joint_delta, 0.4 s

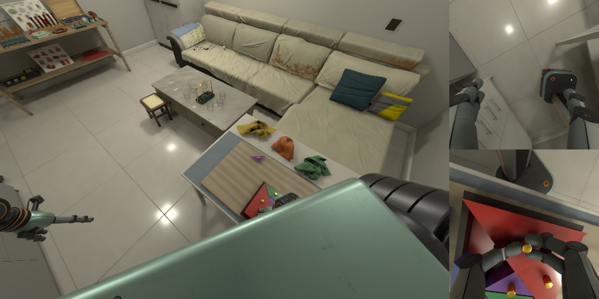R joints -45 15 120 18 -73 -44, 168 -255 848, 0 13 -99, 65 75 10, 2, tips 0 -10 129, 12 9 131, -12 8 131. L joints -15 71 105 68 -81 104, 380 492 1029, 0 0 -100, 0 -100 0, 126, tips 0 75 145, 12 -74 147, -12 -74 147. Torso joints 885. Base. Head -20 56. Camera 118 -23 1635, 53 -19 -83, -34 -94 0

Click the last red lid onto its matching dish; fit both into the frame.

R510493476499512490501t500497500i500504498m500505499 L503496499497496499500 B500500500
